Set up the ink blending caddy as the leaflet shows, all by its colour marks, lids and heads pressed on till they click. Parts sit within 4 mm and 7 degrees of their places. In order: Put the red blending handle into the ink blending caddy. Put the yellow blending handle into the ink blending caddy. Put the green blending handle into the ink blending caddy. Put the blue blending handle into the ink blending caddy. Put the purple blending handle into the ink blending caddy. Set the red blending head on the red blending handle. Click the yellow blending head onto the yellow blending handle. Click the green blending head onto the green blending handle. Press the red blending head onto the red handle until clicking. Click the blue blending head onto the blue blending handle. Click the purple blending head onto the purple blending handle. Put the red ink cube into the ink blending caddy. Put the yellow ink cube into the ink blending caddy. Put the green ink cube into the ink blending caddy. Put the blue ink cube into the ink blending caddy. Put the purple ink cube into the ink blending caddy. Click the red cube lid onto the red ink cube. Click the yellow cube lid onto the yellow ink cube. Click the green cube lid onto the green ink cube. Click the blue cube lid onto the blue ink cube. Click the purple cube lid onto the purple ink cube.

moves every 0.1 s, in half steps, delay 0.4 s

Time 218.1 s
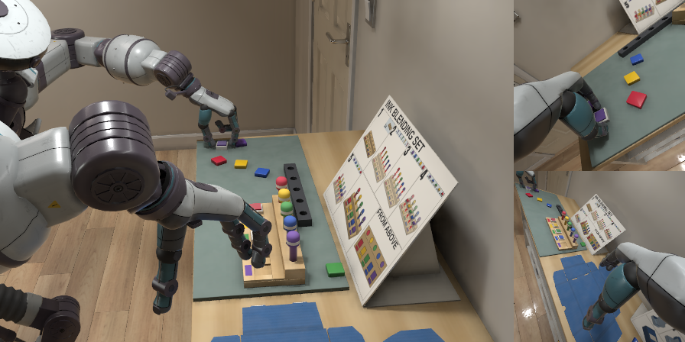C529 R479624397499600500574501567118t521486652i530630654m506630655e356601364 L468689634505600500400505501021t521471653i522413655m509446593e345635703

Li500504500
Lt500495500i500504500
Li500501500
Lt500497500i500502500m500500499
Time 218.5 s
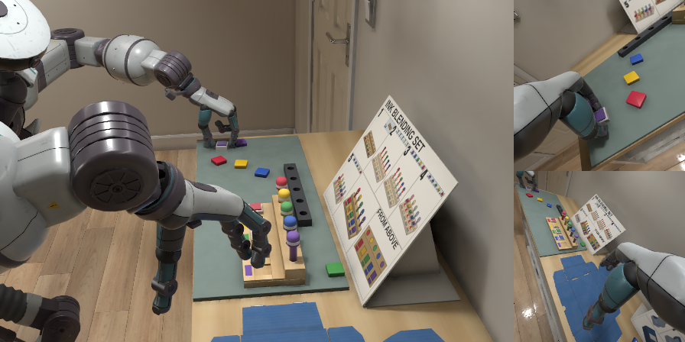C529 R479624397499600500574501567118t521486652i530630654m506630655e356601364 L468689634505600500400505501019t521470653i523415655m509446593e345635703

L501506502t501495499i501504499m500500497
Lm500501496
L501502502t501493499i501505499m500500496
L501498502m500500496
L503488500m500500496
L502476496m500500496e501488502
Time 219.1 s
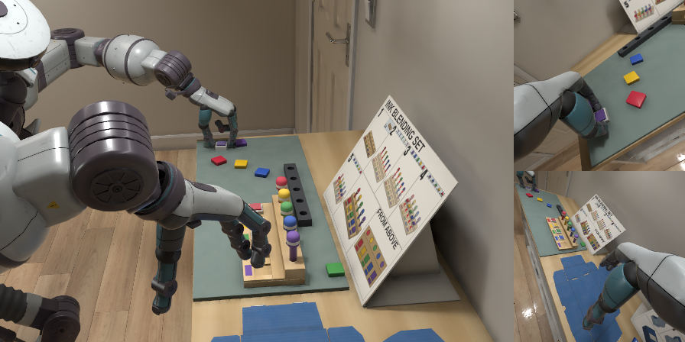C529 R478624397499600500574501567118t521486652i530630654m506630655e356601364 L467689634505600500400505501017t521470654i523418655m509446591e345635703

L502464480
L506456461502502499500
L513456429502512499500
L520462405503524500500
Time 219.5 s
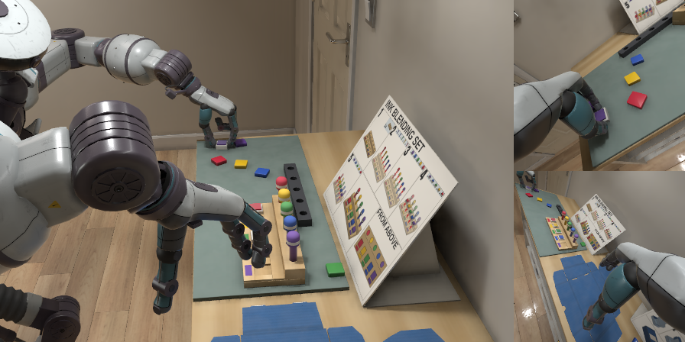C529 R479624397499600500574501567118t521486652i530630654m506630655e356601364 L468688634505600500400505501015t521468653i523418655m509446586e345635703

L521472388503532500500e591492484
L522480385503534500500e593488480
L520490384500534500500e592490475
L522494383500534500500e595496473
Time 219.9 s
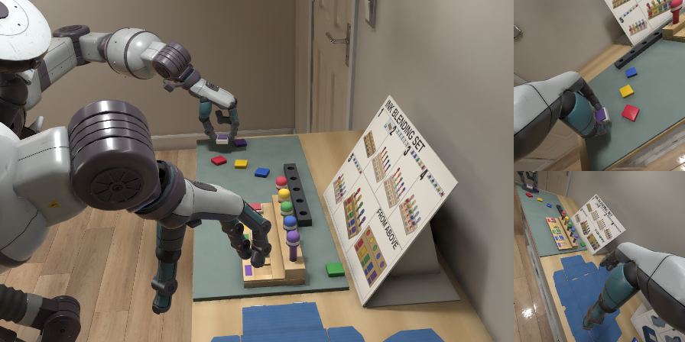C529 R479624397499600500574501567118t521486652i530630654m506630655e356601364 L469680625506600501400506506016t521468653i523418655m509446584e351633702

L520500384502534499500e598500465
L523500384502534499500e597504463
L523498384502534499500e598496455
L520502384500536500500e597500450
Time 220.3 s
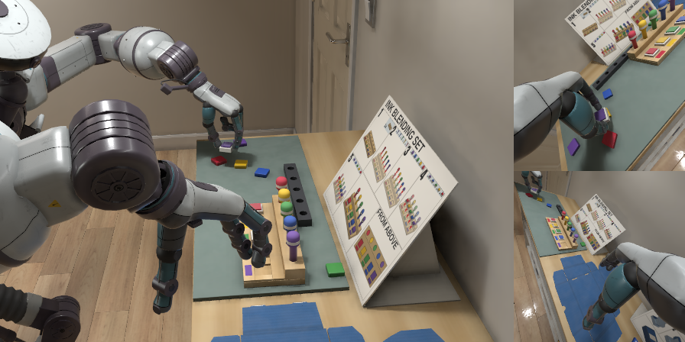C529 R479624397499600500574501567118t521486652i530630654m506630655e356601364 L474676602506600501404505529016t521468653i523418655m509446584e369631699

L522498383502536499500e596498446
L522502385502534499500e595500439
L523500384502534499500e591498437
L520500384500534500500e588500431
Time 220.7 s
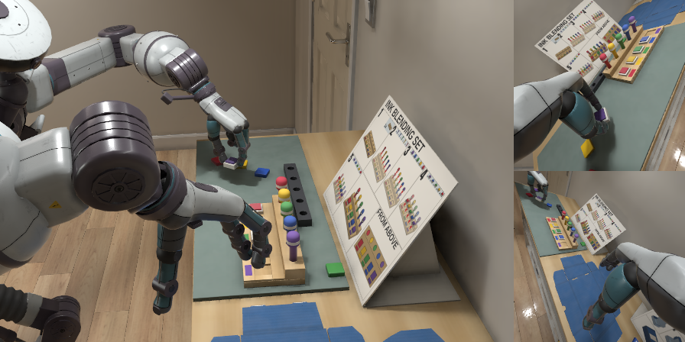C529 R479624397499600500574501567118t521486652i530630654m506630655e356601364 L478676579506600502414505551016t521468653i523418655m509446584e389631691

L520500384502534499500e588502424
L520500384502534499500e582502424
L523498384502534499500e578502419
L523500384502534499500e576504413
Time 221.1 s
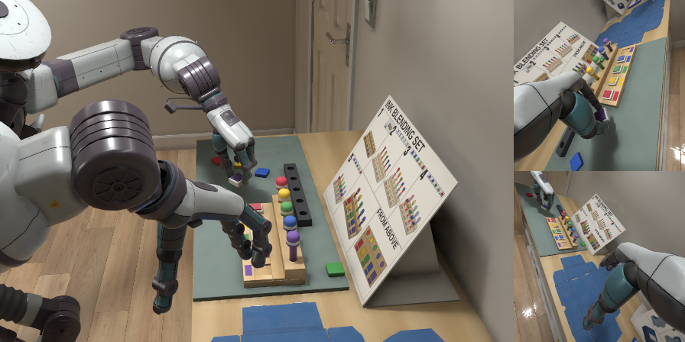C529 R479624397499600500574501567118t521486652i530630654m506630655e356601364 L483676555507600502429504570016t521468653i523418655m509446584e409630679

L522500383500534497500e570504410
L520502384502534499500e567506405
L520500384500536500500e563506398
L520500384500536500500e559510393
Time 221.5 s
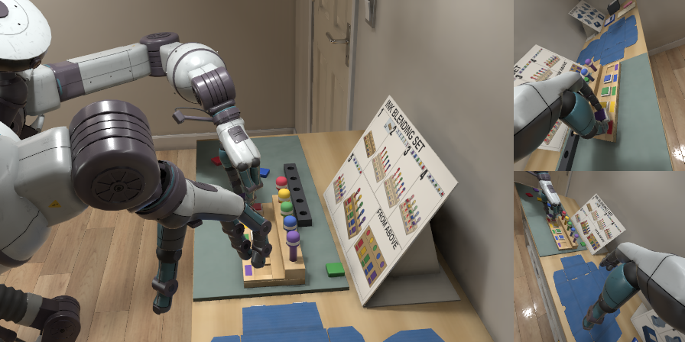C529 R479624397499600500574501567118t521486652i530630654m506630655e356601364 L487676532508600502447503585016t521468653i523418655m509446584e426630662

L522504385500534497500e552514394
L520510390502530499500e547516391
L517516408502522499500e535516408
L513518429499512498500e523514431
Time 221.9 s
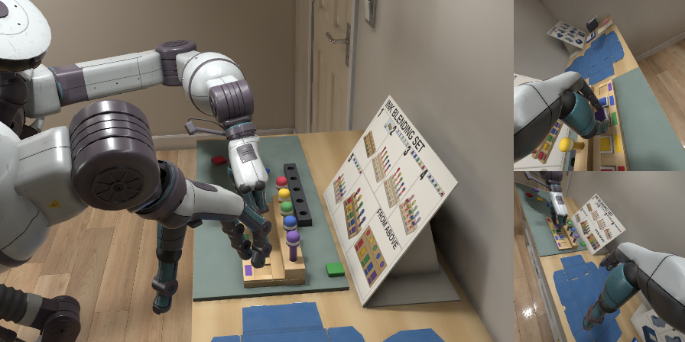C529 R479624397499600500574501567118t521486652i530630654m506630655e356601364 L491676509508600501470501595016t521468653i523418655m509446584e440631642

L508522457499504498500
L504518476
L502518493
L500514497
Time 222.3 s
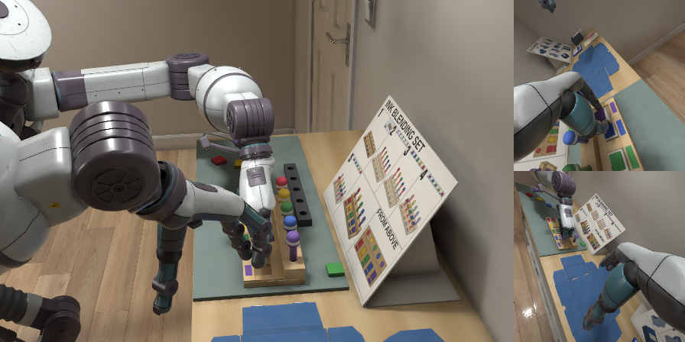C529 R479625397499600500574501567118t521486652i530630654m506630655e356601364 L495678488508600501488500599015t521468653i523418655m509446584e450633621

hold
hold
hold
L500504500
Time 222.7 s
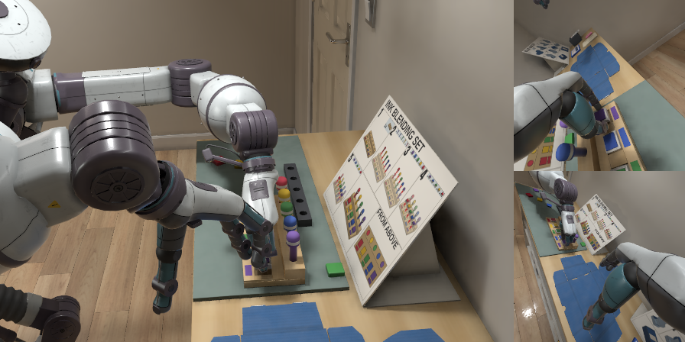C529 R479624397499600500574501567118t521486652i530630654m506630655e356601364 L496682484508600500489501599015t521468653i523418655m509446584e452635615

L502510499500502500500
L502512499
L502508499
L499504498
L497502497
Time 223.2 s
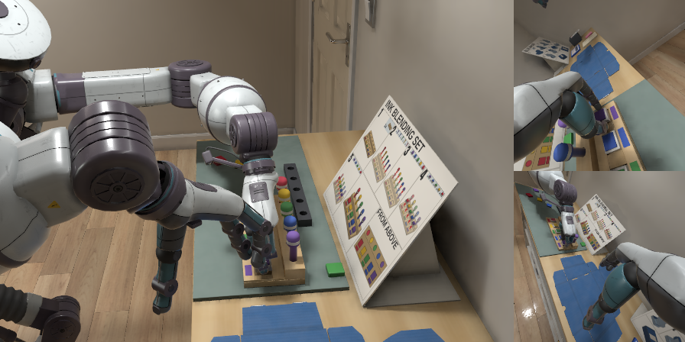C529 R479624397499600500574501567118t521486652i530630654m506630655e356601364 L496683483509600500489501599015t521468653i523418655m509446584e452636615

L495502497
L497504497
L499504498497500503500
L503504500495500507500t501496499i500504499m500499499
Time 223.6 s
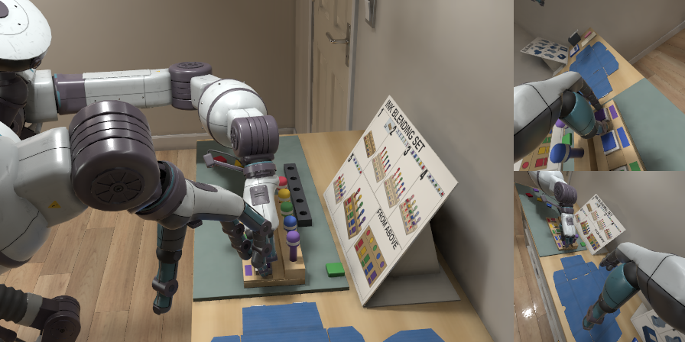C529 R479624397499600500574501567118t521486652i530630654m506630655e356601364 L496684483509600500490501599015t521468653i523418655m509446584e452637615

Lt500498500i500501500m500500499
Lt500501500i500499500m500501500
Lm500501501
Lt500501500i500499500
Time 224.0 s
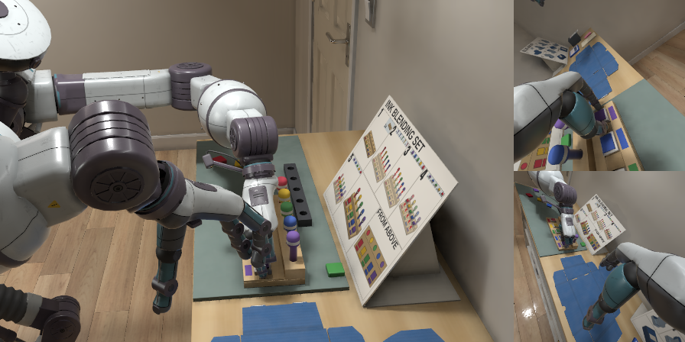C529 R479624397499600500574501567118t521486652i530630654m506630655e356601364 L495685483508600499490502599016t521468654i523418655m509446584e452638615

Lt500502500i500499500
Lt501504500i500497500
Lt501505500
hold
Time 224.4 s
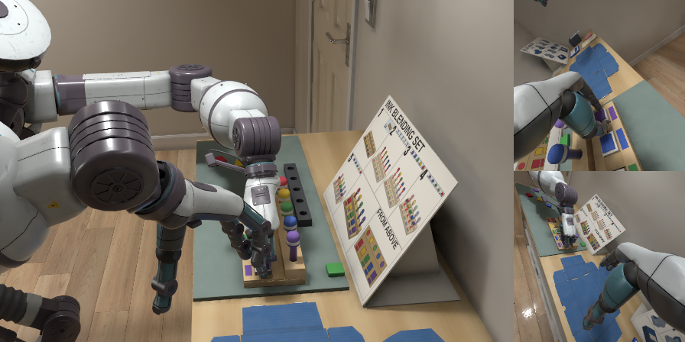C529 R479624397499600500574501567118t521486652i530630654m506630655e356601364 L495685483506600498490502599017t521469653i523417655m509446584e452639615

Lt501505501
hold
L501502502t501505501
L501500502
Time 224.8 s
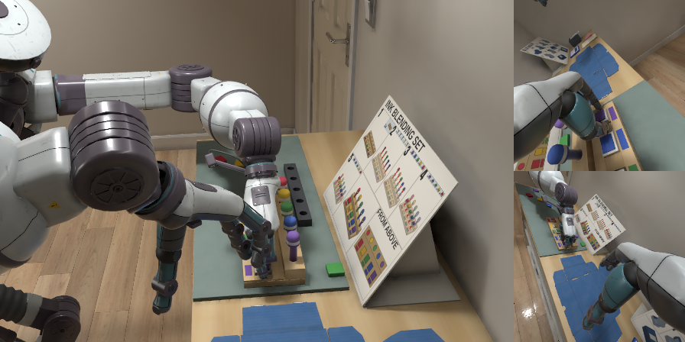C529 R479624397499600500574501567118t521486652i530630654m506630655e356601364 L495685483506600498490502599020t521471653i523414655m509446584e452639614

L501498502
hold
hold
hold
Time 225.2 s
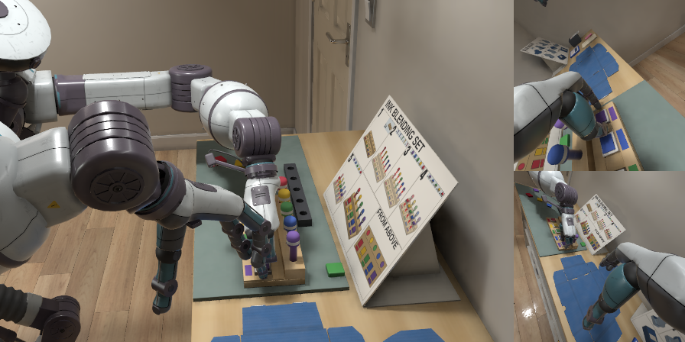C529 R479624397499600500574501567118t521486652i530630654m506630655e356601364 L495685483506600498490502599022t521473653i523414655m509446584e452639614

L500488500t500501500
L498474504e499480506
L495460519t499499500i499499500m500500501
L491460542500498500500t499497500m500500505
L484468574498494501500t500496500m500499506
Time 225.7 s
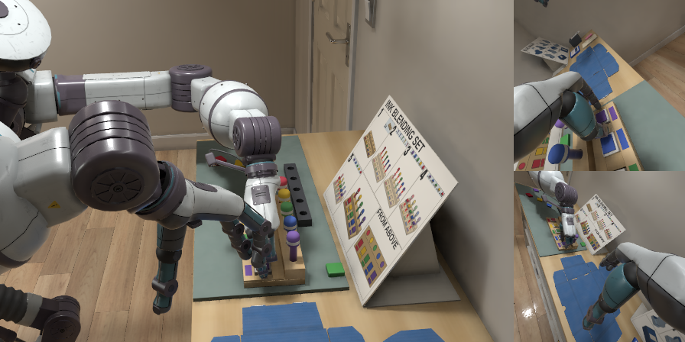C529 R479624397499600500574501567118t521486652i530630654m506630655e356601364 L495684483506600498490502599024t522475654i523414655m509446584e451639615

L478482602500488503500m500499506e464488598
L475492617500486503500m500500503e453492612
L474496618500486503500m500500503e448494609
L474502618500486503500e444502604
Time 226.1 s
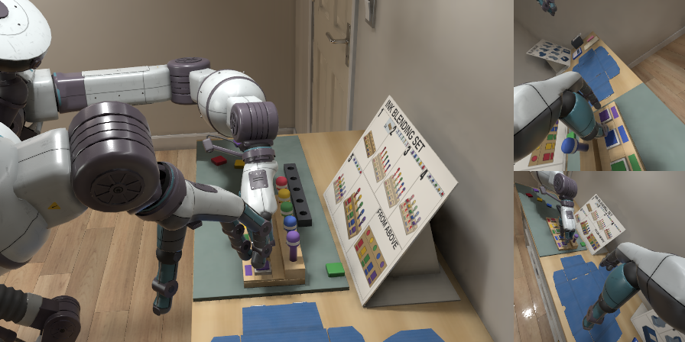C529 R479624397499600500574500567118t521486652i530630654m506630655e356601364 L494677488506600498489503599023t521473654i522413655m509447587e451635618

L475502617500486503500e438502601
L474502618501486504500e435502596
L474500618501486504500e429500593
L474500618500484503500e422500591
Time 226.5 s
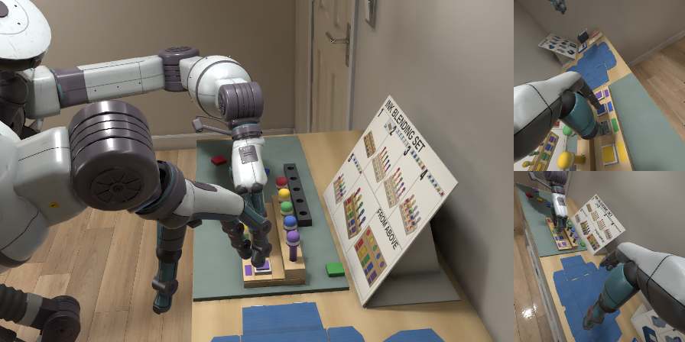C529 R479624397499600500574500567118t521486652i530630654m506630655e356601364 L489675511506600498480503598021t522471654i522413655m509446592e442634639

L475500617500484503500e418500586
L475500617500486503500e415502582
L474502616503486503500e412502579
L475500617503486503500e407500575
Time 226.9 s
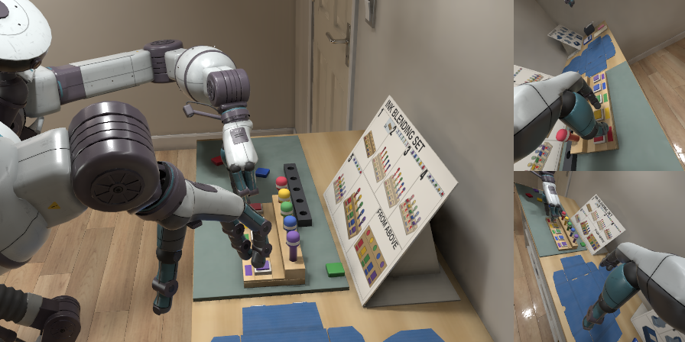C529 R479624397499600500574500567118t521486652i530630654m506630655e356601364 L484675534504600498470503595021t522471654i522413655m509446593e429634659

L474500618500486503500e403500568
L474500618500486503500e399500563
L473502617500484503500e400500555
L474502616501486502500e400500549
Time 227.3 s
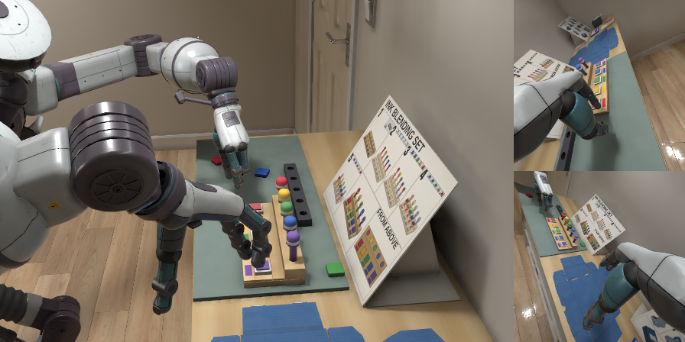C529 R479624397499600500574500567118t521486652i530630654m506630655e356601364 L479676557504600498460503591021t522471654i522413655m509446593e411635677

L475506617500486503500e401500544
L476512614501486504500e398500541
L477518610501486504500
L480526592501490502500
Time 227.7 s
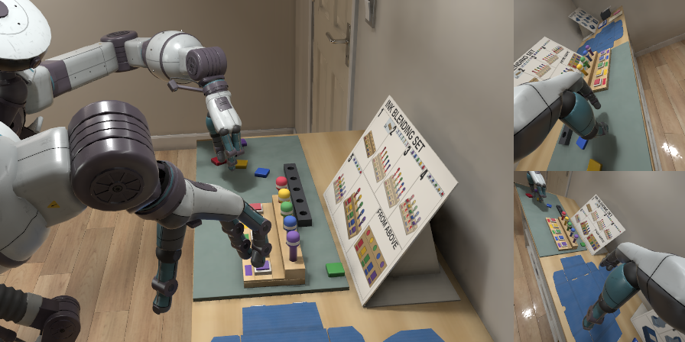C529 R479624397499600500574500567118t521486652i530630654m506630655e356601364 L473675581503600498450503587021t522471654i522413655m509446593e391635690

L484534571501494502500
L492530543
L497526521
L501520507
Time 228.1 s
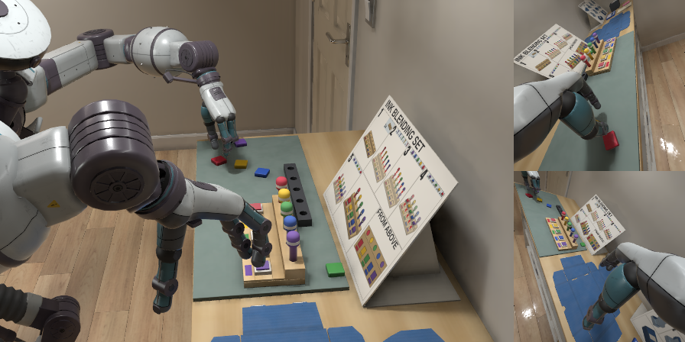C529 R479624397499600500574500567118t521486652i530630654m506630655e356601364 L469678603501600498443503582021t522471654i522413655m509446593e371635698

L500514503
hold
L500502500
hold
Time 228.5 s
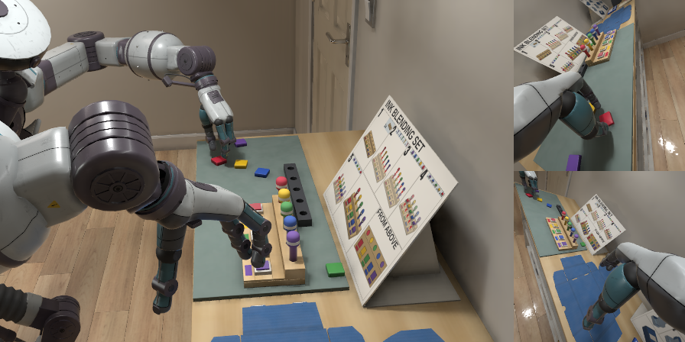C529 R479624397499600500574501567118t521486652i530630654m506630655e356601364 L467684611501600498441502581021t522471654i522413655m509446593e362637700

hold
L499510498
L499518498
L499522498
L500518500
L500514500
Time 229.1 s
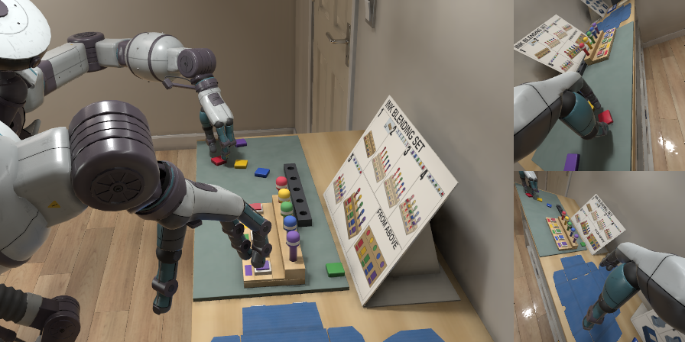C529 R479624397499600500574501567118t521486652i530630654m506630655e356601364 L467685612501600498441502581021t522471654i522413655m509446593e362638700

L500510500
L500508500
Lt500495500i501504500
Lt500494500i501506500
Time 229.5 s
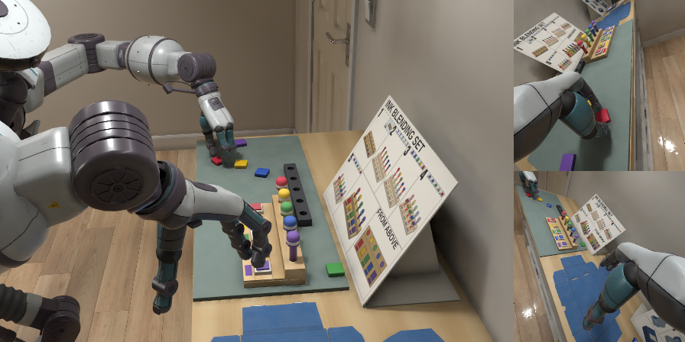C529 R479624397499600500574501567118t521486652i530630654m506630655e356601364 L467689611501600498441502581021t522471654i522413655m509446593e361639700

Lt500494500i501506500
L502508499499500498500t500493499i501506500
Lt500495499i500502500
Lm500500498
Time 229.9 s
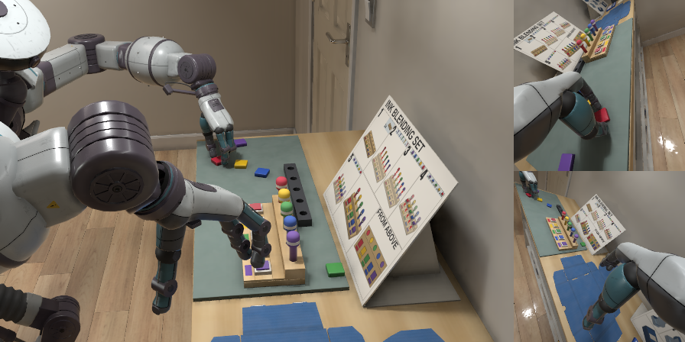C529 R478624397499600500574501567118t521486652i530630654m506630655e356601364 L467689611501600499441502581020t522471654i522414655m509446593e362639700

L502506499t500495499i500501499m500500497
L502502499
L502496499e498490501
L500486497e498490501
L502472493e503492500
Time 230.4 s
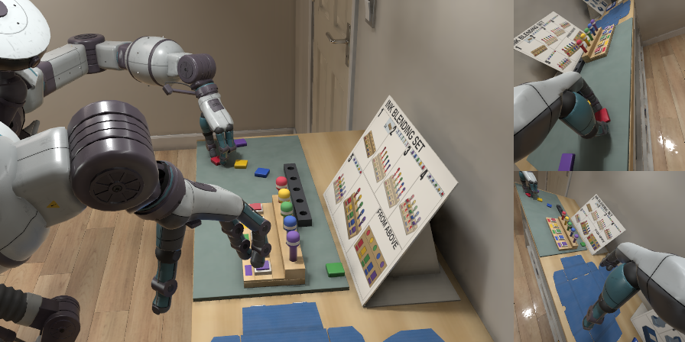C529 R478624397499600500574501567118t521486652i530630654m506630655e356601364 L467689611501600499441501581017t522470654i523418655m509446592e362639700

L505460481e517490496
L515454459500506500500
L525454430500514500500
L534458409500520500500
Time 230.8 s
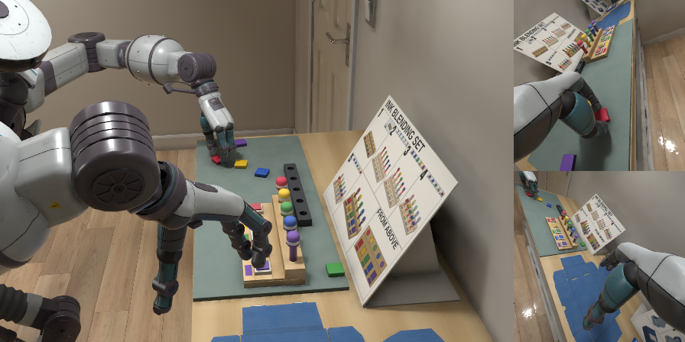C529 R479624397499600500574501567118t521486652i530630654m506630655e356601364 L467688611501600499441502581016t522468654i523417655m509446590e362638700

L537466398500522500500e607492463
L539474394500522500500e611490454
L538484393500524500500e609494450
L538490393500524500500e606500445
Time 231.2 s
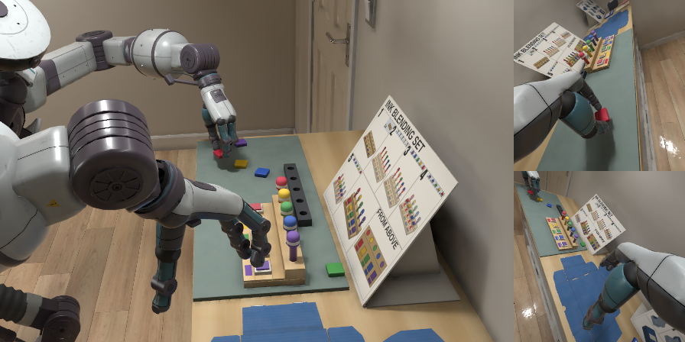C529 R478624397499600500574501567118t521486652i530630654m506630655e356601364 L470679601502600498446502584016t522468654i523417655m509446590e369636698

L538496393500524500500e605502436
L538496393499524498500e598500433
L538500393499524498500
L536506394500522500500
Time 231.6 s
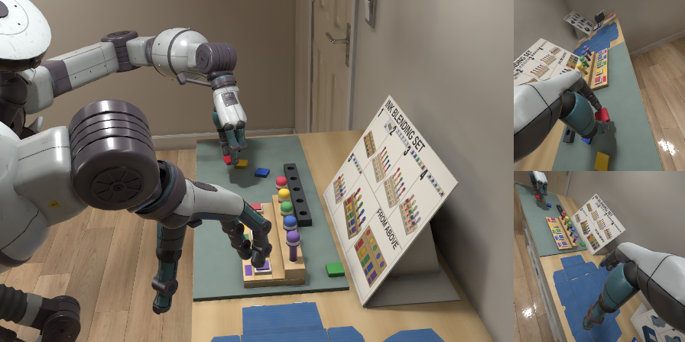C529 R479624397499600500574501567118t521486652i530630654m506630655e356601364 L478674580501600498460502592016t522468654i523417655m509446590e391635690

L538508395500522500500e585508421
L532514408499520498500e570508428
L526518429499514498500e554510439
L517520452499508498500e532512463
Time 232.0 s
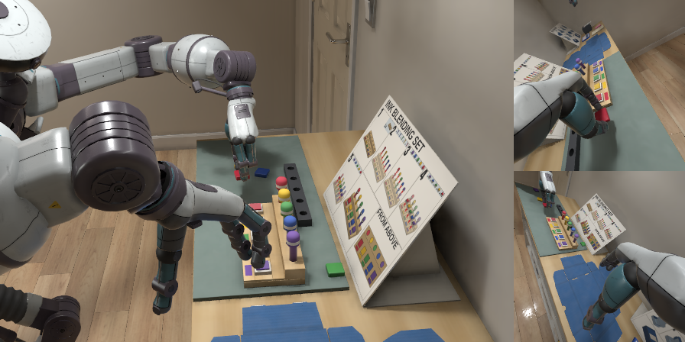C529 R479624397499600500574501567118t521486652i530630654m506630655e356601364 L485674559500600498476502597016t522468654i523417655m509446590e412635676

L509520474
L505518488
L502514496
L500510497
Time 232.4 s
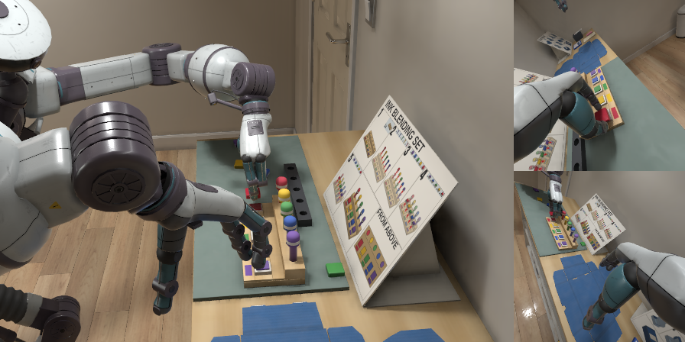C529 R479624397499600500574501567118t521486652i530630654m506630655e356601364 L492677542500600498488502599016t522468654i523417655m509446590e427637661

L500504500
hold
hold
L498504501
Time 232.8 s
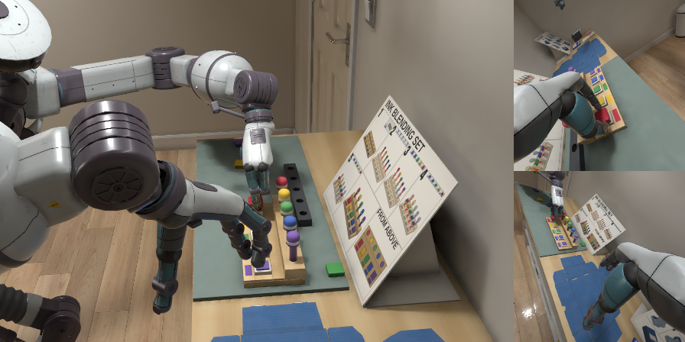C529 R479624397499600500574501567118t521486652i530630654m506630655e356601364 L492680539500600498489502599016t522468654i523417655m509446590e429639658

L498510501
L498514501
L500512500
L500510500
L500508500
hold
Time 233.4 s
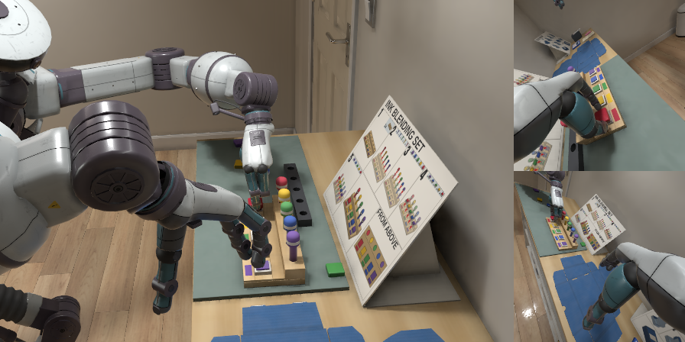C529 R479624397499600500574501567118t521486652i530630654m506630655e356601364 L492681539501600498489502599016t522468654i523417655m509446590e429640659

L500506500501502502500
hold
hold
hold
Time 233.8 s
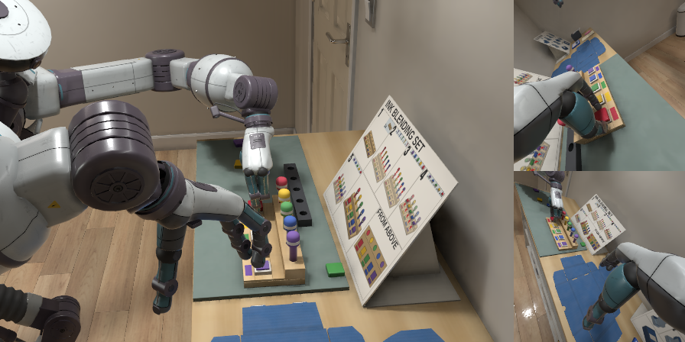C529 R479624397499600500574501567118t521486652i530630654m506630655e356601364 L492683539501600498489502599016t521468654i523417655m509446590e429641659

L500504500t501491498i501509498m500500499
L500508500t502482495i503518495m500500497
Lt503473492i504527491m500500496
L500510500t503472491i505528490m500500496
L500512500m500500496
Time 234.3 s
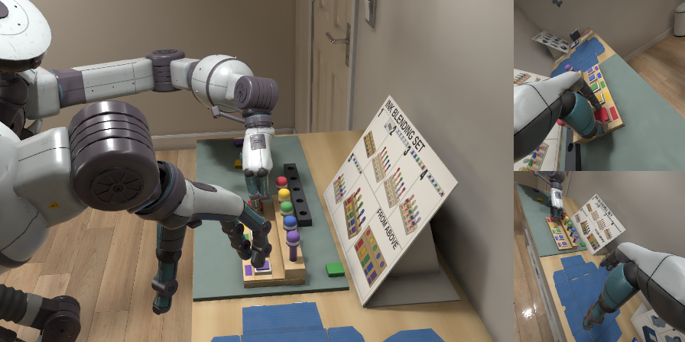C529 R479624397499600500574501567118t521486652i530630654m506630655e356601364 L492683539500600498490502599016t521468654i523417655m509446590e429641658

L500512500m500500496
Lm500500496
L499512498500500500500m500500496
hold
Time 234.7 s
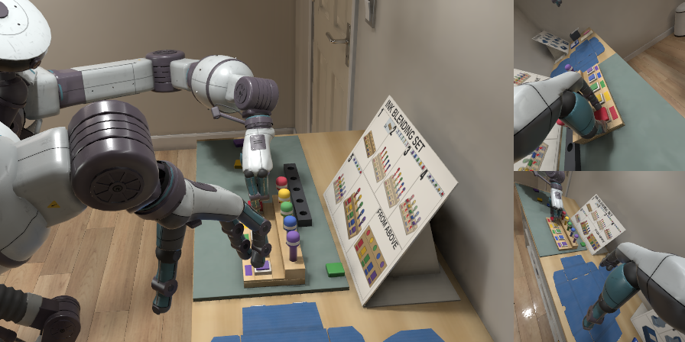C529 R479624397499600500574501567118t521486652i530630654m506630655e356601364 L492684539500600498490502599013t522466653i524419654m509446585e429641658

Lm500499498
hold
L500510500
L499506498
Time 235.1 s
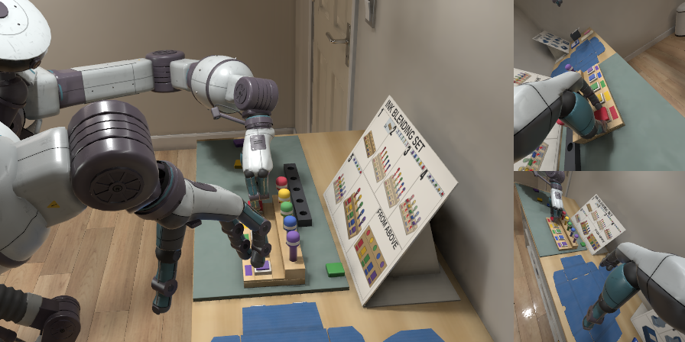C529 R479624397499600500574501567118t521486652i530630654m506630655e356601364 L492684539500600498489502599013t522466653i525419655m509446580e429642658

L499504498t502486497i501514496
Lt500500499i500501500
Lt500501500i500499500
hold
Lt501500500i500499500
hold
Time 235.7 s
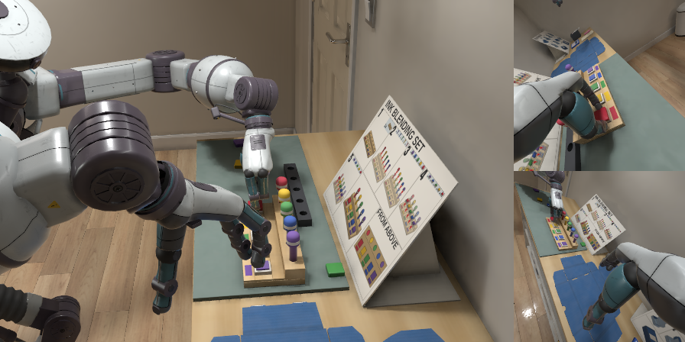C529 R479624397499600500574501567118t521486652i530630654m506630655e356601364 L492684539500600498489502599015t522467653i525418655m509445579e429642658

L500500500t500502500i500498500
Lt500502500i500498500
L500492500
L500480500i499499500m500501504
L499470508500498500500i498499500m500501508
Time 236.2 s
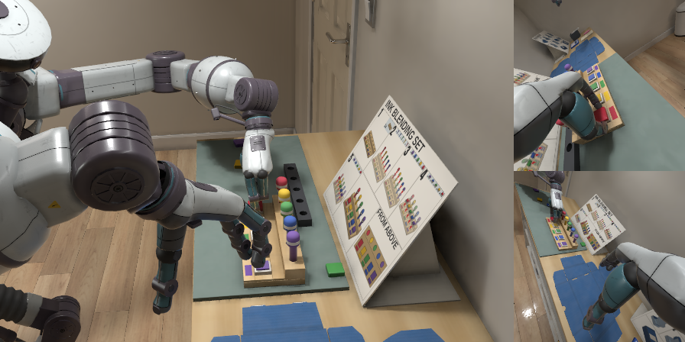C529 R479624397499600500574501567118t521486652i530630654m506630655e356601364 L492684539500600498489502599019t522470653i525416655m509445579e429642658

L498468525500492500500m500502509e484476521
L493472545500482500500m499500508e468474540
L491478557500470500500m499499506e456476550
L489486561500464500500m500500503e448480556
L490490563500460500500m500500502e444480557
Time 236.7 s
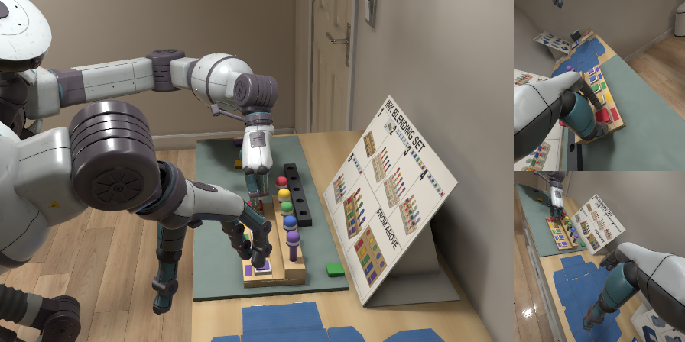C529 R479624397499600500574501567118t521486652i530630654m506630655e356601364 L492681540500600498489502599020t522471653i524414655m509446583e429640658

L490494563500460500500i499500500e444482552
L492494562500460500500e443484550
L490498563500460500500e443486547
L489502561500458500500e445490543
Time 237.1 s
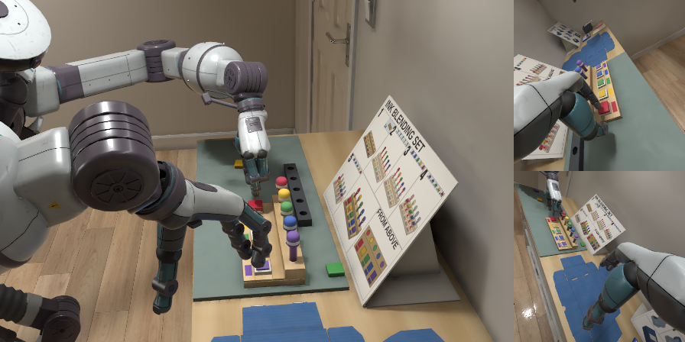C529 R479624397499600500574500567118t521486652i530630654m506630655e356601364 L491676550501600498471502596020t522471653i523414655m508446592e421635668

L490500563500460500500e445490541
L490500560500460500500e449490535
L490500563500460500500e450492531
L492498562502460499500e450494531
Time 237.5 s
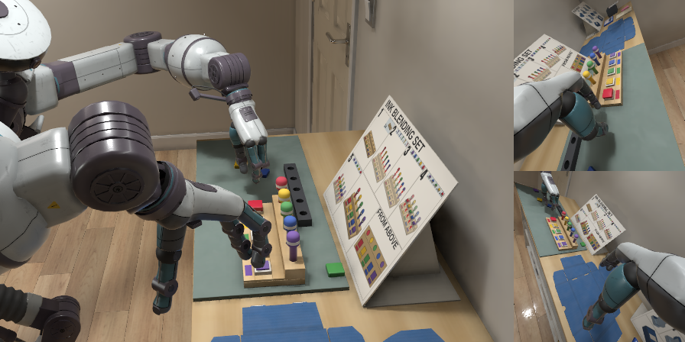C529 R479624397499600500574500567118t521486652i530630654m506630655e356601364 L489675562501600498446502584020t522471653i522413655m508446592e410632678

L490502563503460500500e453494529
L489504561501460502500e458492522
L492506562500458500500
L490508563502458499500
